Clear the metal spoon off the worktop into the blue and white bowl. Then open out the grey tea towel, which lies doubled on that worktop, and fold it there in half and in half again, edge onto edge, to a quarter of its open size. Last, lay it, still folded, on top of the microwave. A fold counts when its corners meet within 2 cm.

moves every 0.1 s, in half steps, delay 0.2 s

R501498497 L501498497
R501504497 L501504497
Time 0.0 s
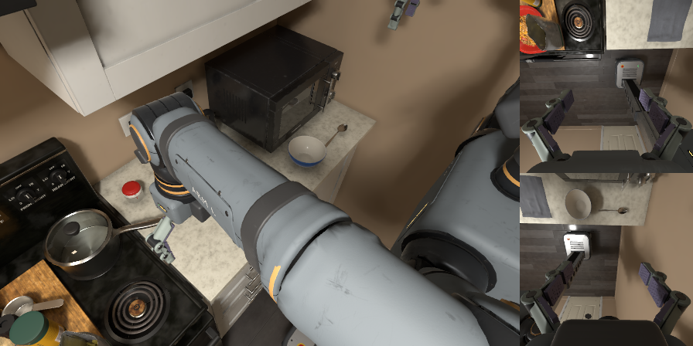C551 R604594463500600500565500576106e657550402 L480615308500600500565500576106e533545248

R501516497e496516502 L501516497e499516503
R503534496e498534501 L503536496e499534503
R503552496e501552502 L504554498e498550501
R503562496e502558504 L504562498e496556500
R502562499e502558504 L501562497e496556500
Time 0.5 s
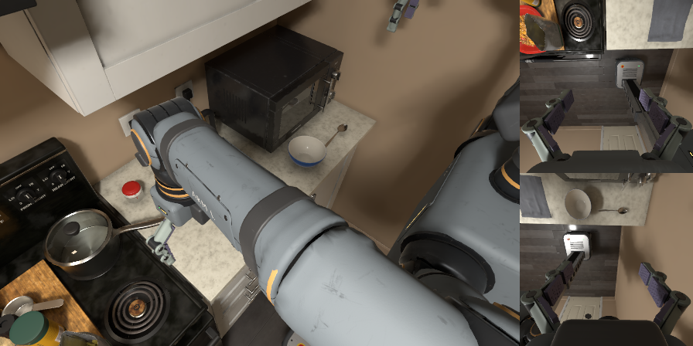C551 R604596463500600500565500576106e657552402 L480617308500600500565500576106e533547248

R502556499e499556503 L501556497e496554502
R502550499e496552500 L501550497e499552503
R503548496e496552500 L501550497e500552504
R503544496e495550498 L501544497e503550505
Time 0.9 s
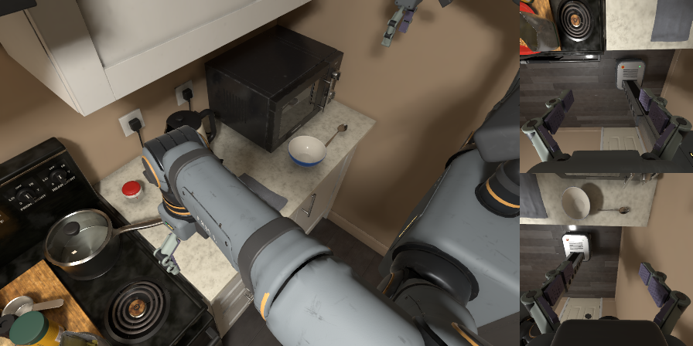C551 R604607464500600500565500576106e657561403 L480628309500600500565500576106e532557247

R503530496e491540496 L501532497e506542506
hold
hold
hold
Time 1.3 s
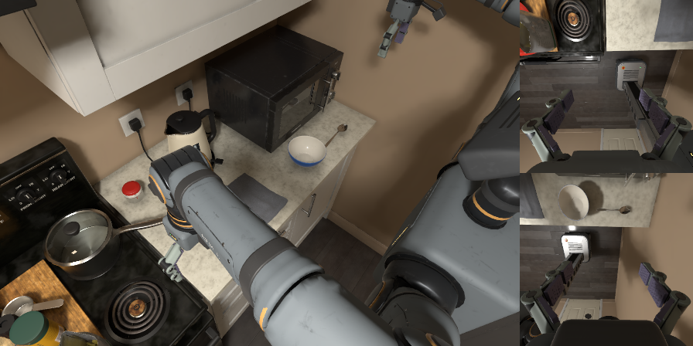C551 R604615463500600500565500576106e657570402 L480635308500600500565500576106e532565247

hold
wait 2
R502500499
R508504502500498500500
R518508508500494500500
